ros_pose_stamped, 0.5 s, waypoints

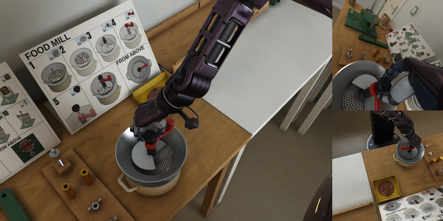R 467 -41 205, 0 0 -100, 70 71 0, 28, tips 12 17 104, 20 58 105, 5 57 105, -8 36 47, -18 35 43. Base. Camera 189 223 804, 39 -47 -79, -77 -64 0
pose: {position: {x: 0.4667, y: -0.0407, z: 0.2047}, orientation: {x: -0.380, y: -0.925, z: -0.001, w: 0.000}}
gripper: {position: 0.0278}
thumb: {thumb_x: 0.0117, thumb_y: 0.0172, thumb_z: 0.1042}
index: {index_x: 0.0202, index_y: 0.0579, index_z: 0.1053}
middle: {middle_x: 0.0050, middle_y: 0.0574, middle_z: 0.1046}
ring: {ring_x: -0.0084, ring_y: 0.0360, ring_z: 0.0469}
little: {little_x: -0.0182, little_y: 0.0349, little_z: 0.0428}
base: {forward: 0.0000, left: 0.0000, turn_left: 0.000}

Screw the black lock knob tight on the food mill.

pose: {position: {x: 0.4666, y: -0.0394, z: 0.2044}, orientation: {x: -0.747, y: -0.665, z: -0.001, w: 0.001}}
gripper: {position: 0.0129}
thumb: {thumb_x: 0.0167, thumb_y: 0.0452, thumb_z: 0.0950}
index: {index_x: 0.0181, index_y: 0.0437, index_z: 0.1010}
middle: {middle_x: 0.0053, middle_y: 0.0464, middle_z: 0.1000}
ring: {ring_x: -0.0086, ring_y: 0.0354, ring_z: 0.0465}
little: {little_x: -0.0176, little_y: 0.0341, little_z: 0.0436}
